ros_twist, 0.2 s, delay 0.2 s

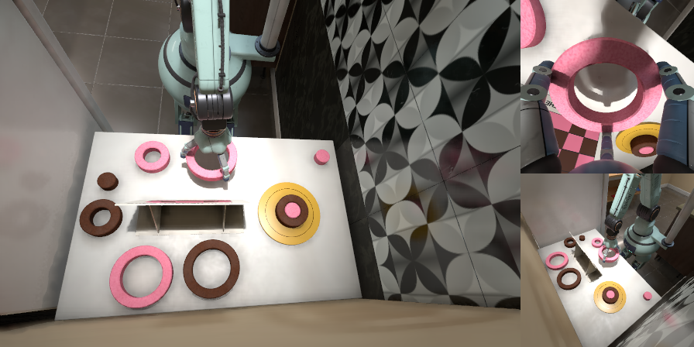R 301 30 73, 0 0 -100, 0 100 0, 142, tips 0 -84 145, 69 39 147, -69 39 147. Base. Camera 663 33 792, -39 17 -91, 5 98 17

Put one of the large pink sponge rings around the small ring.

twist: {linear: {x: 0.011, y: 0.150, z: 0.011}, angular: {x: 0.00, y: 0.00, z: 0.00}}
gripper: {position: 0.130}
thumb: {thumb_x: 0.000, thumb_y: 0.000, thumb_z: 0.000}
index: {index_x: 0.000, index_y: 0.000, index_z: 0.000}
middle: {middle_x: 0.000, middle_y: 0.000, middle_z: 0.000}
cmd_vel: {linear: {x: 0.000, y: 0.000}, angular: {z: 0.00}}
